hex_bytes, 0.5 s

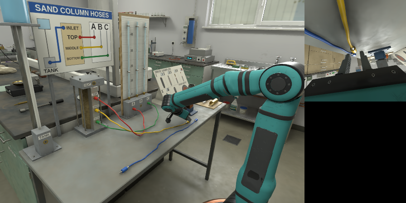R 244 517 1063, 60 64 48, -62 0 78, 29. Base. Camera 1371, 1 36 93, 100 -4 0

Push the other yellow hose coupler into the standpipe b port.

88480686E800800800BD9800800800
